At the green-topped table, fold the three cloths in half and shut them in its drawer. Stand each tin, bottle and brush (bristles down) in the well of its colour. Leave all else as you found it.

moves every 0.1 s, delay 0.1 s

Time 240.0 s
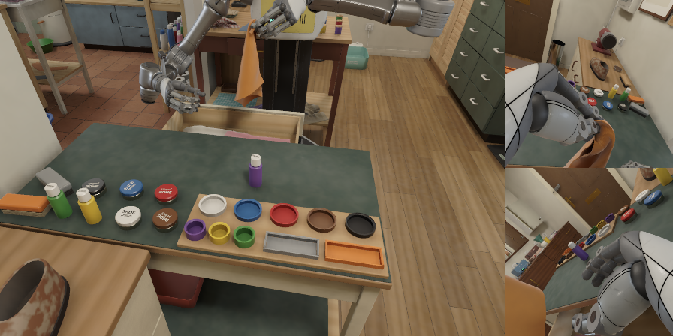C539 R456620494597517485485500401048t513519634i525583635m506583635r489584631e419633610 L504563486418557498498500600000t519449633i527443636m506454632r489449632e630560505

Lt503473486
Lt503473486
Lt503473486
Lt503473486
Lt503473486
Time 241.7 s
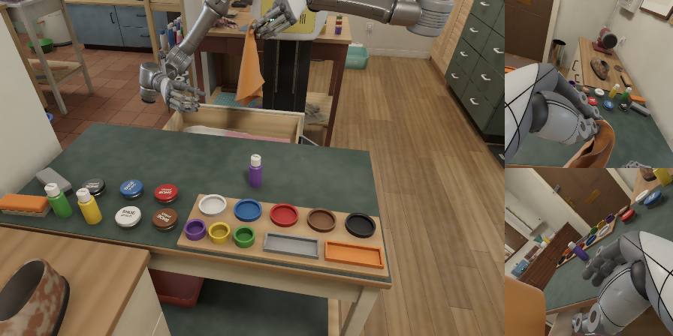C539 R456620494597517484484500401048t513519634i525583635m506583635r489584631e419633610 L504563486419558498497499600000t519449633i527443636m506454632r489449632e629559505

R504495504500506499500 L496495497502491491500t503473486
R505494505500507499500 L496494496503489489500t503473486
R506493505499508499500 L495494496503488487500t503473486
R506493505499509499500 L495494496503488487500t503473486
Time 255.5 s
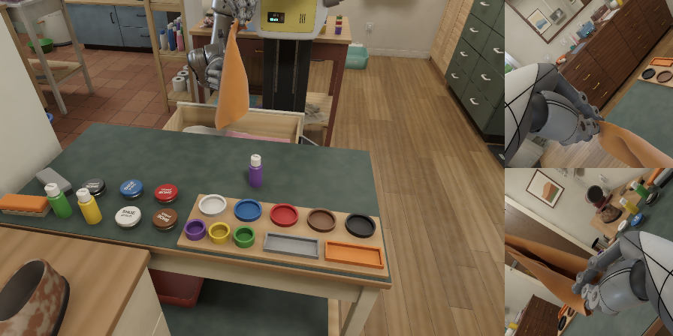C539 R487599481572500431431510428000t520558629i530555635m506544631r489551632e455650603 L494554471524596490420526553000t519449633i528443637m506454632r489449631e542506528

Rt501514492 Lt503473486
Rt501515492i493481492 Lt503473486
Rt501515492 Lt503473486
Rt501515492 Lt503473486
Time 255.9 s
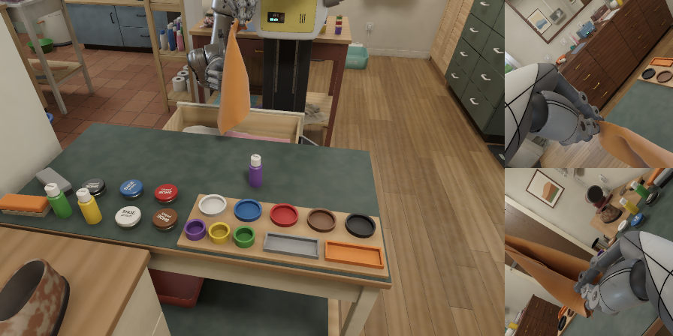C539 R487599481572500431431510428000t520558629i529558636m506544631r489551632e455650603 L494554471524596490420526553000t519449633i528443637m506454632r489449631e542506528

Rt501515492 Lt503473486
Rt501515491 Lt503473486
Rt501515491m500499499 Lt503473486
Rt501515491 Lt503473486
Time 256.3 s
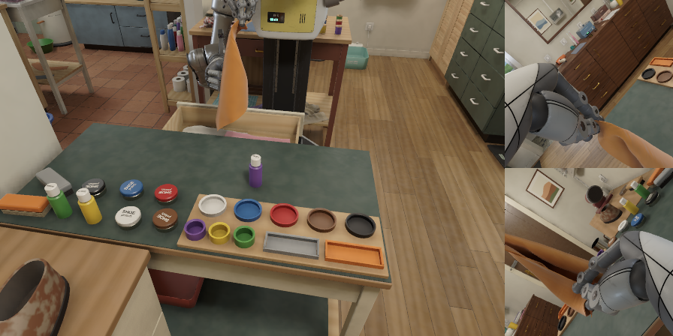C539 R487599481572500431431510428000t520558629i530556636m506544631r489551632e455650603 L494554471524596490420526553000t519449633i528443637m506454632r489449631e542506528

Rt501515492 Lt503473486
Rt501515492m500499500 Lt503473486
Rt501515492 Lt503473486
Rt501515492 Lt503473486
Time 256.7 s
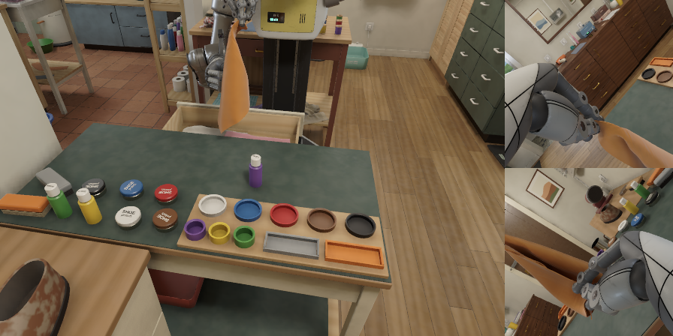C539 R487599481572500431431510428000t520558629i530556636m506544631r489551632e455650603 L494554471524596490420526553000t519449633i528443637m506454632r489449631e542506528

Rt501515491 Lt503473486
Rt501515491 Lt503473486
Rt501515491 Lt503473486
Rt501515492 Lt503473486
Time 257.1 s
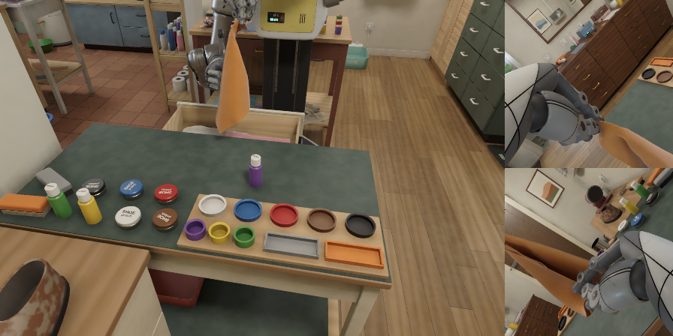C539 R487599481572500431431510428000t520558629i530556636m506544631r489551632e455650603 L494554471524596490420526553000t519449633i528443637m506454632r489449631e542506528

Rt501515492 Lt503473486
R499497501501498502500t501515492 L503499502499502501500t503473486e502495502
R497494502501497504500t501515491 L506501503499504502500t503473486e510487502
R493490503502495506500t501515491m500498499 L510502504498507504500t503473486e521482497
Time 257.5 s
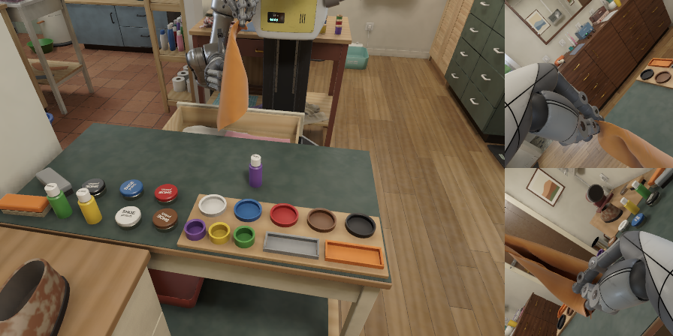C539 R487599481573502432432510427000t520558629i530556636m506544631r489551632e453649602 L494555472523597489420526555000t519449633i528443637m506454632r489449631e543505528

R491487503503493509500t501515491 L513504504497510506500t503473486e531481493
R489485503504491511500t501515491 L515505504496513508500t503473486
R487482503505490513500t501515491 L517506505496515509500t503473486
R487479504505489514500t501515491 L518507506496516509500t503473486
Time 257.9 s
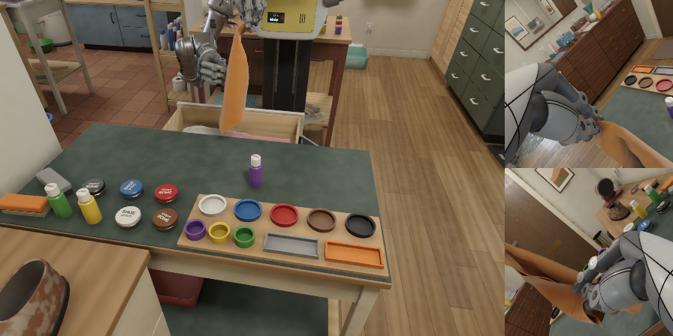C539 R482594483579515440439505421000t520558629i530556636m506544631r489551632e438642597 L499557472512597481428522566000t519449633i527443637m506454632r489449631e555496526

R489478504505488514500t501515491 L518508506496516509500t503473486
R492478503505490514500t501515491 L517510505496515509500t503473486
R494480503504492515500t501515491 L516511505496515510500t503473486
R497481503504494516500t501515492 L515511504497515511500t503474486
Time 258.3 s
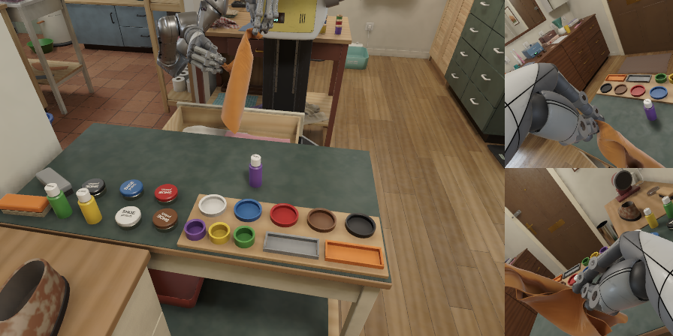C539 R478586484581535454451500413000t520558629i530556636m506544631r489551632e417626589 L504561474494596473443519580000t519448633i529442637m506454632r489449631e575491522

R499482502504496517500t501515492 L515513504498514513500t503474486
R500482501504496518500t501515492e482464475 L512514503498513514500t503475487i491524490e543513488
R501483501504496518500t501516491e485463474 L511514502499512514500t503475487e542517488
R500482502504496518500t501516491e487462474 L510515502499512515500t503475487e543522487
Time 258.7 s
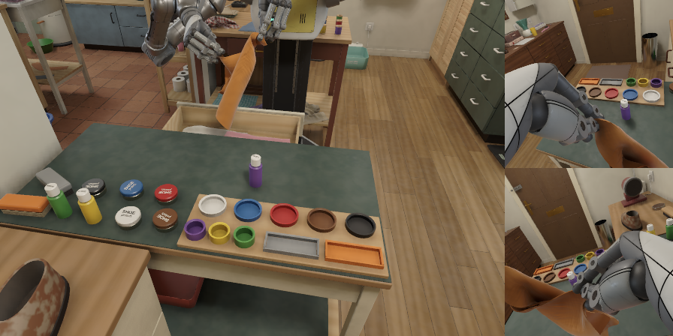C539 R477581485574554461457494410000t520558629i530556636m506544631r489551632e407611580 L508566476474593472456514588000t519447633i529441637m506455632r489449631e594493518

R501481502504496518500t501515491 L510515503499512515500t503475487
R503480502504496517500t501515491 L509516504499512515500t503475487
R503481502504496517500t501515491 L508516503499512515500t503475487
R503481502505497517500t501515491 L508518502499513514500t503475487e543548487
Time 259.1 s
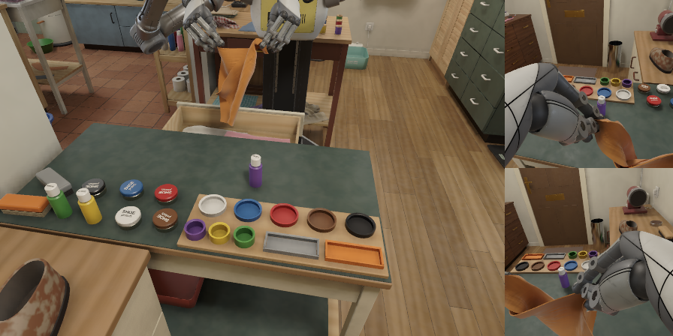C539 R476574486558576469465488407000t520558629i530556636m506544631r489551632e402594569 L511573477448583478472507596000t519447633i529442637m506456631r489449631e612503513

R503481502504497518500t501515491 L508517502499513514500t503475487e544556489
R503483502504496517500t501515492 L509516501498511514500t503475487e542561492
R503485502503497514500t501515492 L508515501498510513500t503475487e537559496
R502487502503498511500t501515492 L506511501499508511500t503475487e528547500
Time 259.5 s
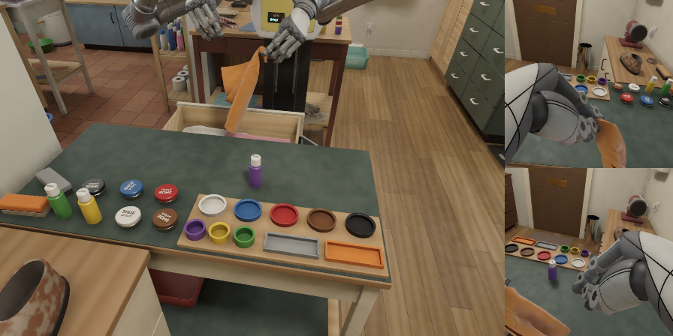C539 R476567487539589476473486405000t520558629i530556636m506544631r489551632e402578560 L513579479431571488488505599000t519448633i529441637m506456631r489449631e629524509

R501490502502498508500t501516491 L504508500500506507500t503475487e520536501
Rt499506497i493488495m500506501r500504500 L502504499499503504500t503475487e511522501
Rt499506497 Lt503475486e504511500
R500499501500500501500t500507497i493487495 Lt503474486
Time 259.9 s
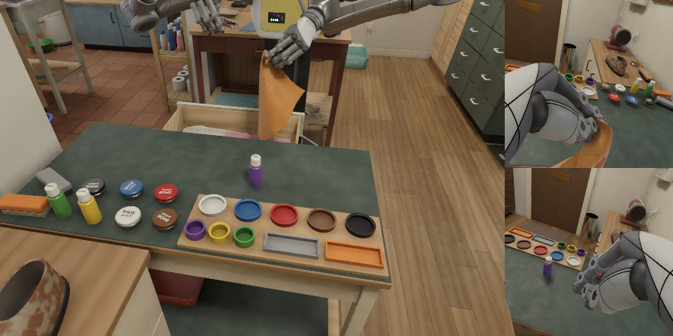C539 R476565487531593479476486404000t520558629i529557636m506545631r489553631e403571556 L514582479424564492495506600000t519448633i529442637m506456631r489449631e638538509

Rt501516491i492480491m500500501 Lt503475486
R501499501500500500500t501516491m500499500 Lt503475486
Rt501516491 Lt503474486
Rt501515492i494478491m500501500 Lt503475487
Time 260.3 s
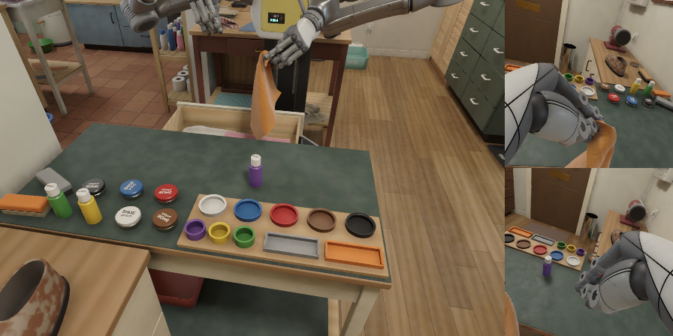C539 R476564487530593479476486404000t520557630i526561637m506546631r489555632e403570555 L514582479424564492495506600000t519448633i529442637m506456631r489449631e638539510

Rt501516491i495477490m500501500 Lt503475487
Rt501514492i493479491 Lt503475487
Rt501514492i492483492 Lt503475487
Rt501516491i496475490 Lt503475487
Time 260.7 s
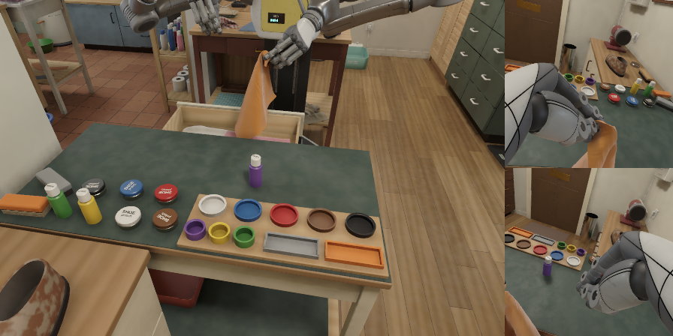C539 R476564487530593479476486404000t520556630i523563638m506546630r489555632e403570555 L514582479424564492494506600000t519448633i529442637m506456631r489449631e638539509

Rt501517491 Lt503475487
Rt501516492i492479491 Lt503475487
Rt501517491i495475489 Lt503475487
Rt501516491 Lt503475487
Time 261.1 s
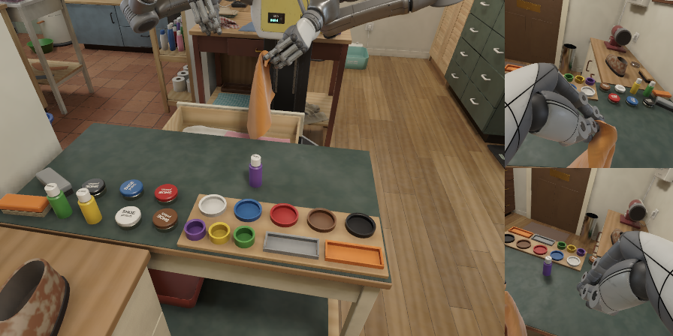C539 R476564487530593479476486404000t520557630i524563638m506546630r489555632e403570555 L514582479424564492494506600000t519448633i529442637m506456631r489449631e638539509

Rt501514492i495477490m500501501 Lt503475487
Rt501515492 Lt503475487
Rt501516491m500500501 Lt503475487
Rt501515491m500499500 Lt503475487
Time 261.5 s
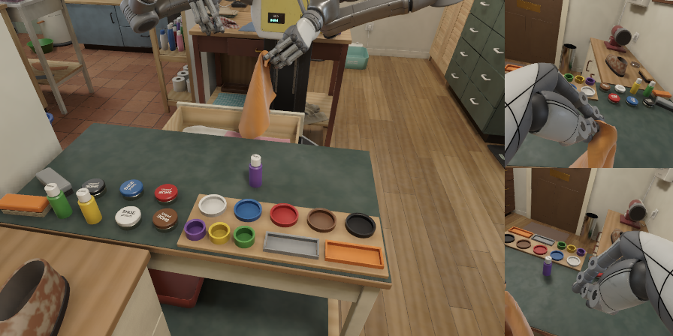C539 R476564487530593479476486404000t520558629i531556636m506547631r489555632e403570555 L514582479424564492494506600000t519448633i529442637m506456631r489449631e638539509

Rt500514493i491483493m500500499 Lt503475487
Rt500512493i491484493m500501500 Lt503475487
Rt500513493i490484493 Lt503475487
Rt500514492m500500501 Lt503475487
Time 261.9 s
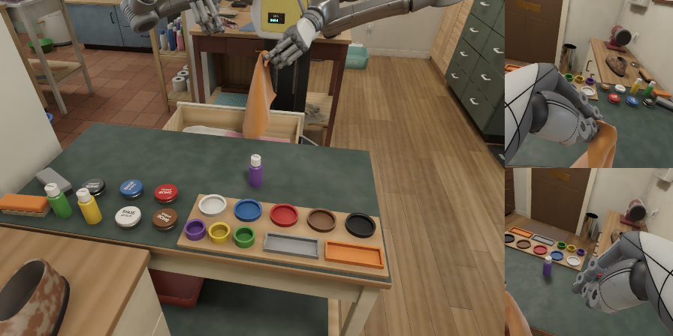C539 R476564487530593479476486404000t520558629i530557636m506547631r489555632e403570555 L514582479424564492494506600000t519448633i529442637m506456631r489449631e638539509

Rt501515492i493479491m500499500 Lt503475487
Rt501516491i497474489 Lt503475487
Rt501517491 Lt503475487
Rt501517491m500501500 Lt503475487
